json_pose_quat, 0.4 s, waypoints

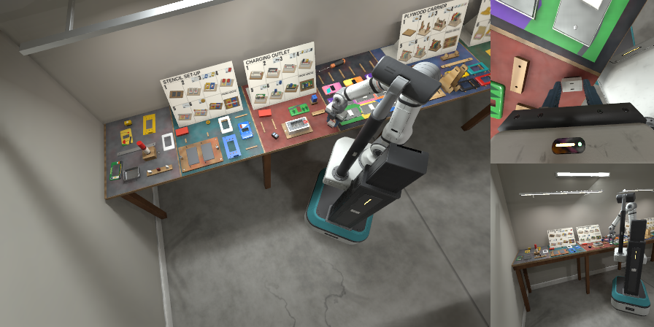R 195 278 26, 0 0 -100, -38 -92 0, 43. Base. Camera -715 314 1226, 36 25 -90, 40 -91 -9
{"arm": {"position": [0.195, 0.278, 0.026], "rotation": [0.000, -0.981, 0.194, -0.001], "gripper": 0.043}, "base": [0.000, 0.000, 0.000]}

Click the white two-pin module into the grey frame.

{"arm": {"position": [0.196, 0.279, 0.035], "gripper": 0.030}}
